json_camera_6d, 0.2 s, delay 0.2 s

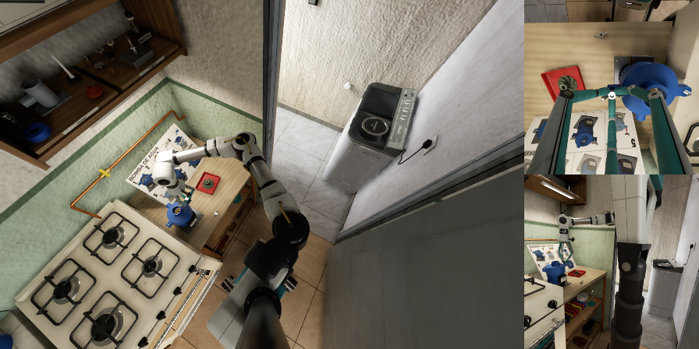R -406 133 1081, 0 45 89, -87 43 -22, 11, tips 0 -10 199, 9 7 198, -12 8 199. Base. Camera 1985, 0 -46 -89
{"arm": {"position": [-0.406, 0.133, 1.081], "rotation": [0.488, 0.779, -0.395, -0.873, 0.433, -0.224], "gripper": 0.011, "thumb": [0.000, -0.010, 0.199], "index": [0.009, 0.007, 0.198], "middle": [-0.012, 0.008, 0.199]}, "base": [0.000, 0.000, 0.000]}

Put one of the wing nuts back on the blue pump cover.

{"arm": {"position": [-0.405, 0.132, 1.081], "rotation": [0.484, 0.780, -0.397, -0.875, 0.430, -0.223], "gripper": 0.017, "thumb": [0.000, -0.012, 0.199], "index": [0.012, 0.008, 0.198], "middle": [-0.015, 0.009, 0.199]}, "base": [0.000, 0.000, 0.000]}
